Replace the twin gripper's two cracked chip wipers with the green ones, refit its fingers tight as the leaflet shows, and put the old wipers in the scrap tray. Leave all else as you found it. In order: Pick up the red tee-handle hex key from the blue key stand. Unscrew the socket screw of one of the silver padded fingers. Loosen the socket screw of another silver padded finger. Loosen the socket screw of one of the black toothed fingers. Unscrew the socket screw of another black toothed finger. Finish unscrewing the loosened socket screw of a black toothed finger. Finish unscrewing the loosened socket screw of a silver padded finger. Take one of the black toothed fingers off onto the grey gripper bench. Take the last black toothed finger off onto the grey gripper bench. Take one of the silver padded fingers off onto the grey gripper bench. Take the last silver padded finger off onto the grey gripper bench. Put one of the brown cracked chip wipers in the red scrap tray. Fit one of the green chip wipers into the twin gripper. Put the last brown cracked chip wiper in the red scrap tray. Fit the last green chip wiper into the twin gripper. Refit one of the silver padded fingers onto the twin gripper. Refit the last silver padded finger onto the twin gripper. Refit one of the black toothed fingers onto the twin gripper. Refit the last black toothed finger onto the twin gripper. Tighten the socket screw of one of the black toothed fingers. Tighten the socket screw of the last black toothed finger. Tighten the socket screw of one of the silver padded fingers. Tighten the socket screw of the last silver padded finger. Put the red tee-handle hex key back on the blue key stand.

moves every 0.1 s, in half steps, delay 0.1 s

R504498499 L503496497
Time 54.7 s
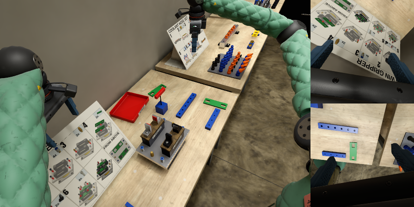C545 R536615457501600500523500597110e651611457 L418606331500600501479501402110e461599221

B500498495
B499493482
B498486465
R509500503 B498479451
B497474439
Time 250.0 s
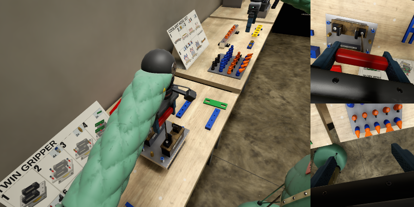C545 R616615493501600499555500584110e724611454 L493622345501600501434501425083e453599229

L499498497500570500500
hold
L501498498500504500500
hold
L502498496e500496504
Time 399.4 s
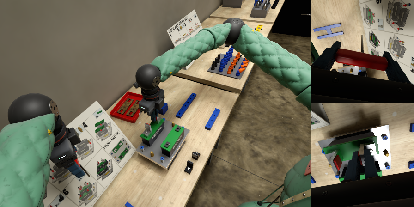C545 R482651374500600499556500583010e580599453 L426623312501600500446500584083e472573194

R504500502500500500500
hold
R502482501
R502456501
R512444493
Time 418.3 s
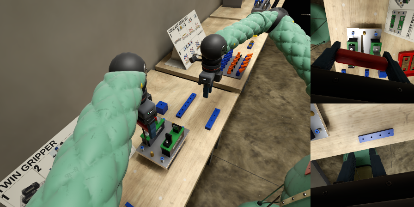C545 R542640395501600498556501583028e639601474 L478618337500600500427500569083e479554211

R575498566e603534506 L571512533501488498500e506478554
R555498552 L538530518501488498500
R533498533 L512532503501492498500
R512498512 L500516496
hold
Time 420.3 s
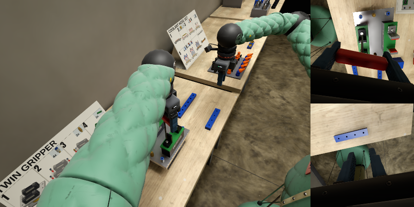C545 R559640411501600498556501583028e664609475 L492623344500600500443500582083e477553220

L503510499500534500500e485518513
L501506498500522500500
L499506497
L500504496
L500506496
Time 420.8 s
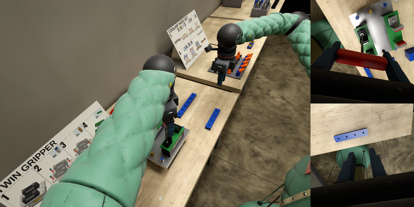C545 R559640411501600498556501583028e664609475 L493627345500600500465501594083e474557221

hold
hold
hold
L502498496502546501500
L502498496500592500500e470542508
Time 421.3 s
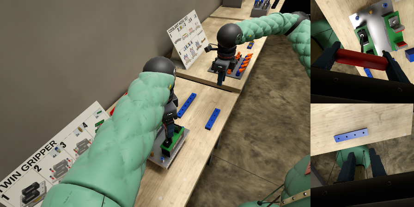C545 R559640411501600498556501583028e664609475 L493628345500600499465501593083e474557221

L501498498500612500500
L501498498500612500500
L502498496500614500500e469550510
L502498496500614500500
L502500496500612500500e475544510
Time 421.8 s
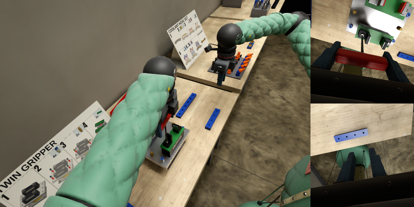C545 R559640411501600498556501583028e664609475 L492628345499600499555501584083e467568221

L502500496500612500500
L502498496500614500500e476544513
L502496496500614500500
L502496496500614500500e478544514
L502496496500612500500
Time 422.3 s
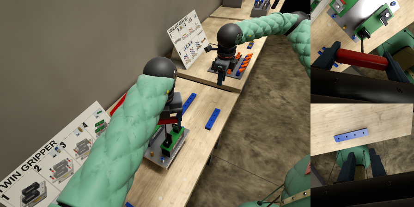C545 R559640411501600498556501583028e664609475 L493628345499600500600501496083e461579222

L502498496500614500500e482538514
L502498496500614500500
L502498496500614500500e483540517
L502498496498614499500
L504500497498614499500e485538517
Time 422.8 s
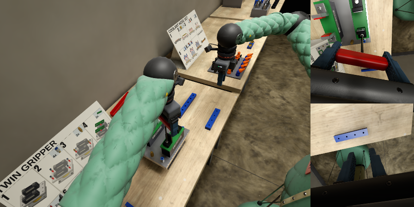C545 R559640411501600498556501583028e664609475 L493628345499600501549502413083e457588224

L504500497500612500500
L502498496500614500500e486540516
L502498496498612499500
L502498496498614499500e487540518
L501500498498614499500
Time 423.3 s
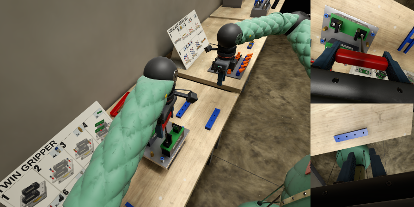C545 R559640411501600498556501583028e664609475 L493628345499600501450501413083e454598227

L501500498498614499500e489536515
L501500498500604500500
L502494496501562498500
L500488496501512498500
L502470496501476498500
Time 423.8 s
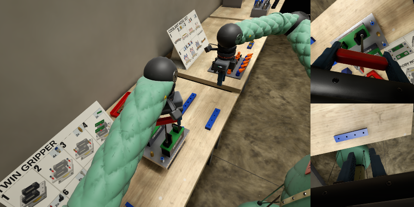C545 R559640411501600498556501583028e664609475 L493628344500600501401500483083e452605230

L502458496500458500500
L504468497500430500500e509466500
L501488498500404500500e510466493
L499498497500392500500e509470491
L499498497500388500500
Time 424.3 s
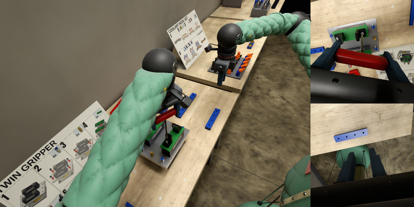C545 R559640411501600498556501583028e664609475 L494622345500600501421501438083e454597229

L501496498503386499500e511468492
L503496499502386501500
L504494497502388501500e511468494
L502496496500386500500
L499496497501386498500e514468493
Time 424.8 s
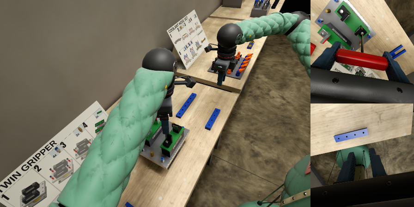C545 R559640411501600498556501583028e664609475 L493622345499600501513501401083e457588226

L501498498501386498500
L501496498502388501500e515466496
L501496498502388501500
L501496498500386500500e516462499
L501498498500388500500
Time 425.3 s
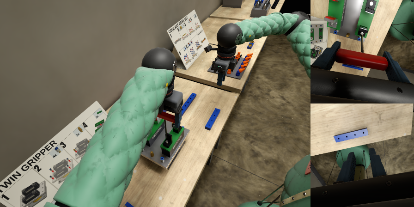C545 R559640411501600498556501583028e664609475 L493622345499600501592501461083e462578223

L499496497500384500500e520460500
L500498496502386501500
L500496496502388501500e522462499
L502496496501388498500
L502496496501384498500e525458503
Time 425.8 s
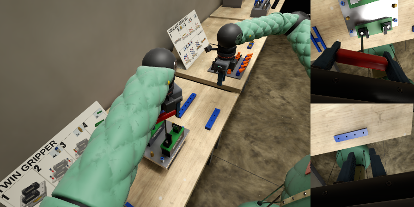C545 R559640411501600498556501583028e664609475 L493622345499600500581501558083e467567221

L499498497500388500500
L500496496500388500500e528456506
L500498496500388500500
L500498496500384500500e534452507
L500498496500396500500
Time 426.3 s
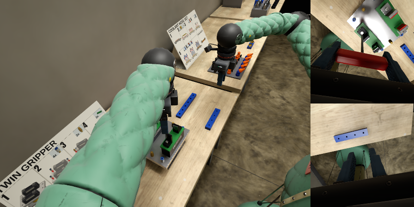C545 R559640411501600498556501583028e664609475 L493622345500600500490500599083e475555220

L500496496500432500500
L500496496500476500500
hold
hold
L501510498502490501500
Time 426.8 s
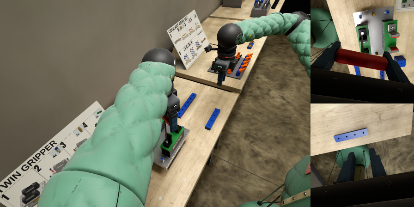C545 R559640411501600498556501583028e664609475 L493622344501600500443501582083e480549220

L501522498500480500500
L501520498500476500500
L499514497500478500500
L502508496502486501500
L502506496
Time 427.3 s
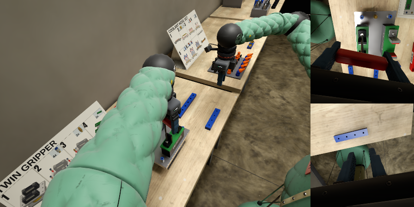C545 R559640411501600498556501583028e664609475 L493626344501600500431501572083e481548221

L502504496500498500500
L501504498
L503502499
hold
hold
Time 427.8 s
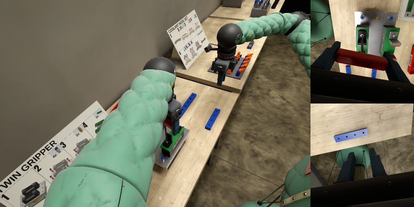C545 R559640411501600498556501583028e664609475 L493628344500600500429500570083e481548221

hold
L502498496501546498500e480524506
L502498496501592498500
L502498496501610498500
L502498496501614498500e457556506
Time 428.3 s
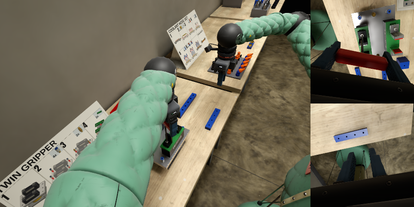C545 R559640411501600498556501583028e664609475 L493628344500600500454500589083e478552221

L502498496501612498500
L504498497500612500500
L504498497500614500500e465552512
L504500497500612500500
L502500496501610498500e471550511
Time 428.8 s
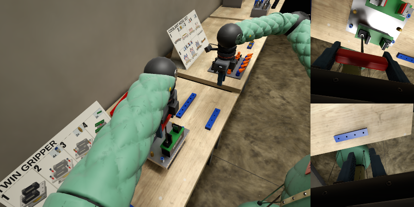C545 R559640411501600498556501583028e664609475 L493628345499600500553501585083e469565221

L502500496499614497500
L501500498499614497500e474548514
L502500496500612500500
L502500496500612500500e477544511
L502498496500614500500
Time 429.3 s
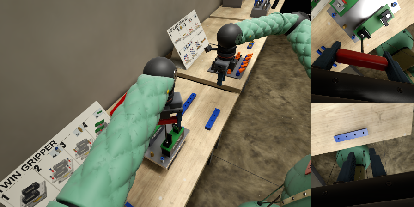C545 R559640411501600498556501583028e664609475 L493628345499600500600501500083e463576222

L501498498500614500500e479544517
L498498499501612498500
L499498497500612500500e482540516
L499498497500610500500
L501498498502612501500e484538515
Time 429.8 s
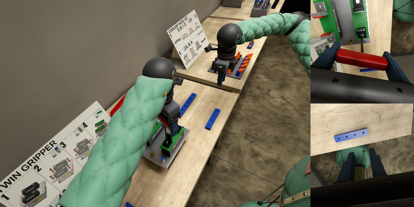C545 R559640411501600498556501583028e664609475 L493628345500600501551501414083e458586224

L501498498502614501500
L504498497502612501500e486538516
L501498498502612501500
L501498498500612500500e487538514
L501498498500612500500
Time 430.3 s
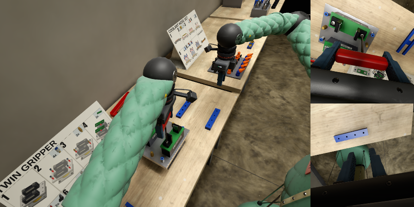C545 R559640411501600498556501583028e664609475 L493628345500600501454501411083e455595226

L501498498502612501500e489538515
L499498497502602501500
L500496496503560499500
L502490496500510500500
L504472497500478500500
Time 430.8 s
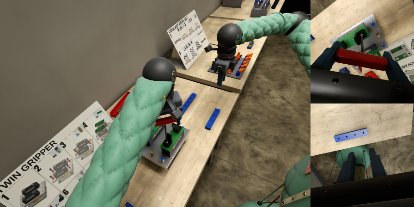C545 R559640411501600498556501583028e664609475 L493628344501600501402501478083e452603229

L504458497500460500500e508468506
L504468497500430500500e510464498
L502486496500404500500e511466496
L502496496500392500500e510470493
L500498496500386500500
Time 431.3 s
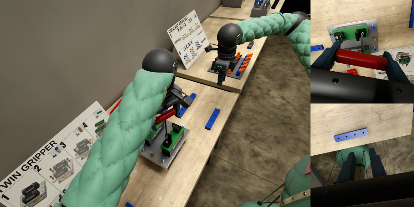C545 R559640411501600498556501583028e664609475 L494622345500600501424501435083e455594228

L501498498502386501500e510472493
L501496498502384501500
L501496498503388499500e513468495
L501496498501386498500
L502496496501388498500e515466496
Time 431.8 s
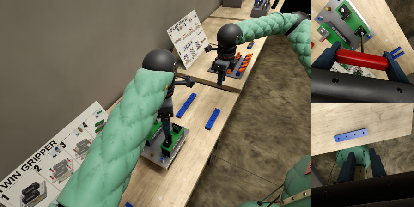C545 R559640411501600498556501583028e664609475 L493622345499600501518501402083e458585225

L500498496500384500500
L499498497500388500500e516464499
L499498497500388500500
L499496497502386501500e518464500
L500498496502384501500
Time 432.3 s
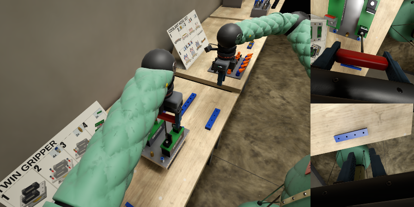C545 R559640411501600498556501583028e664609475 L493622345499600500593501464083e463575222

L502496496500386500500e522460501
L501496498501386498500
L501496498500388500500e522458504
L499496497500386500500
L502496496500386500500e529454505
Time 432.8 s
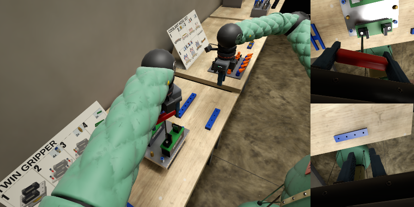C545 R559640411501600498556501583028e664609475 L492623345500600500578500563083e469564220

L502498496500386500500
L502498496500386500500
L500498496500384500500e533452509
L500496496502388501500
L500496496502392501500
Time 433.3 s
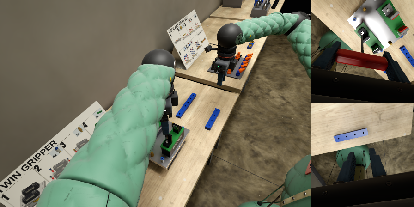C545 R559640411501600498556501583028e664609475 L493623344501600499486501599083e478552220

L500496496500432500500
L499496497500476500500
L499498497500496500500
hold
L502500496500498500500
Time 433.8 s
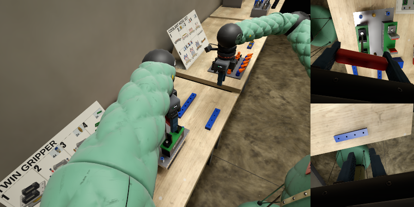C545 R559640411501600498556501583028e664609475 L493622344500600500439500579083e483545220

L504508497500490500500e499496515
L503518499500482500500e503494517
L501518498500476500500
L499514497500476500500
L501506498502486501500
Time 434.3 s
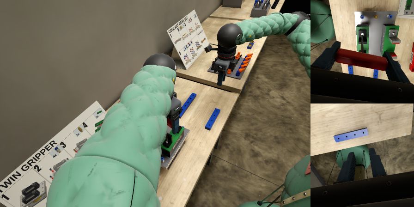C545 R559640411501600498556501583028e664609475 L493626344500600500430501571083e485544221

L502506496
L502506496
L502508496
hold
hold
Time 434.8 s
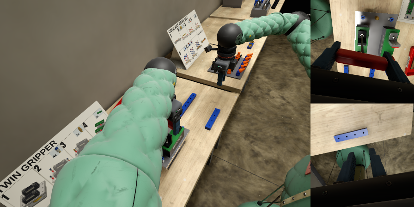C545 R559640411501600498556501583028e664609475 L493628344500600500426500567083e485543221

L502500496498546499500
L499500497498590499500
L499500497499610497500e450558503
L499500497501614498500
L502500496502614501500
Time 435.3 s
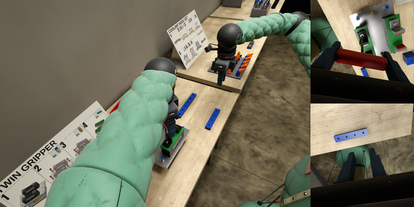C545 R559640411501600498556501583028e664609475 L493628345500600499468501595083e479551221

L502500496500616500500e459556507
L502500496500614500500
L501500498500614500500e466550511
L502500496500614500500
L502498496500614500500e468550512
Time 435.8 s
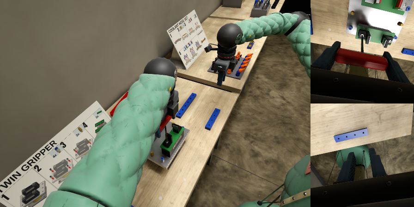C545 R559640411501600498556501583028e664609475 L492628345499600500564501577083e470563221

L502498496500612500500
L502498496500616500500e473548511
L502498496500614500500
L502498496500612500500e477544511
L502498496500610500500
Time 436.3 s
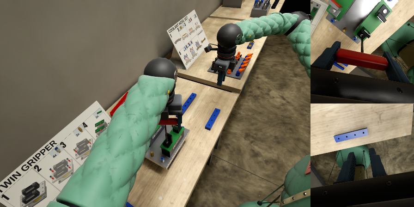C545 R559640411501600498556501583028e664609475 L493628345498600500599502483083e463575222

L502498496498612499500e480540515
L502498496498614499500
L501498498500614500500e481542513
L501498498500614500500
L501498498500612500500e483540517
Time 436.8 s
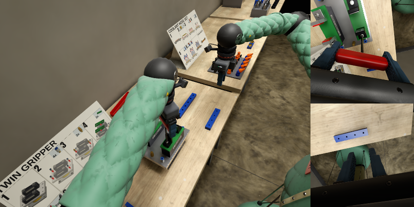C545 R559640411501600498556501583028e664609475 L493629345499600501537501407083e459584224

L501498498500612500500
L501498498500612500500e484540515
L501498498500612500500
L501498498500614500500e485540513
L501498498501614498500
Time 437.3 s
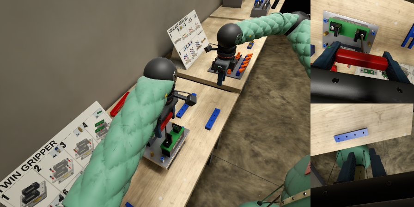C545 R559640411501600498556501583028e664609475 L493628345499600501440500420083e455594226

L501498498501602498500e489534510
L502496496502560501500
L503490495502510501500
L503472495502478501500
L501456494501460498500
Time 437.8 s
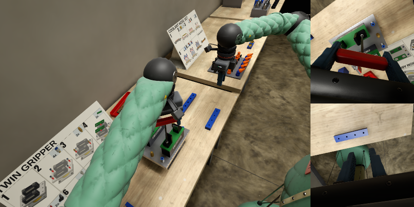C545 R559640411501600498556501583028e664609475 L493628344500600501404500473083e453599227

L503466495501430498500e509472500
L502486496500402500500e511466496
L501496498500390500500e511468496
L501498498501386498500
L501498498501384498500e512468497
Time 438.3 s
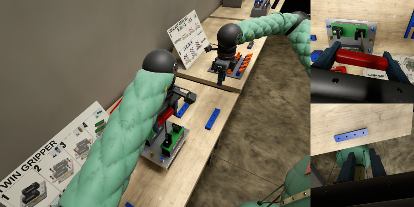C545 R559640411501600498556501583028e664609475 L494622344500600501442501419083e456590226

L500498500500386500500
L503496499502386501500e514464498
L503498499502386501500
L501498498502384501500e517464497
L499498497501386498500
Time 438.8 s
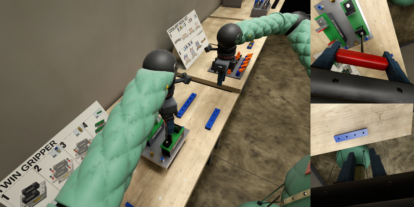C545 R559640411501600498556501583028e664609475 L493623345499600501541501409083e460581223

L499496497501388498500e519464498
L499496497500388500500
L501496498500386500500e519460502
L501496498502388501500
L499496497502388501500e522462501
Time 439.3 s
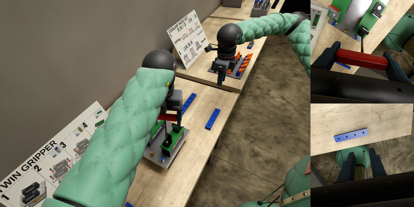C545 R559640411501600498556501583028e664609475 L493623345499600500599501489083e466570222

L500498496500386500500
L500498496501386498500e527456504
L501498498500386500500
L502496496500386500500
L500496496500384500500e532454508
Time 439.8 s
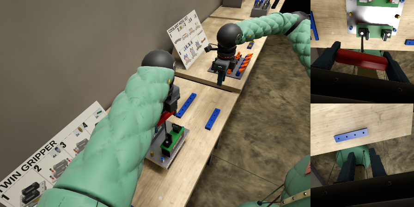C545 R559640411501600498556501583028e664609475 L493623345500600500561500579083e473558220

L500498496502386501500
L500496496500388500500e539450512
L502498496500384500500
L501496498500394500500
L501496498500434500500
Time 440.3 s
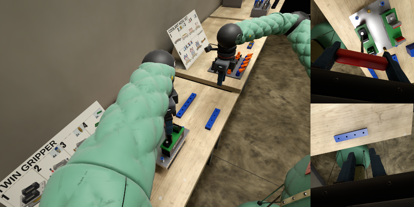C545 R559640411501600498556501583028e664609475 L493623344500600500461500592083e484545220

L500496496500474500500
hold
hold
L501510498500490500500
L501520498500480500500
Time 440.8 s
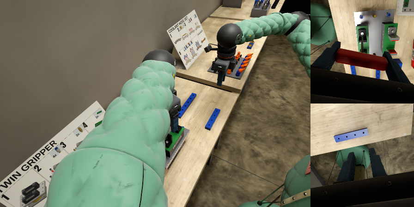C545 R559640411501600498556501583028e663609475 L493623344500600500436500577083e487541221

L504520497502476501500
L502512496502478501500e505492513
L502508496500484500500
L502504496
L499506497
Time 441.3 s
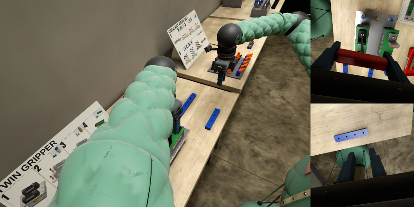C545 R559640411501600498556501583028e664609475 L493627344500600500423500564083e489539222

L499506497
L501504498
hold
hold
L501500498501546498500
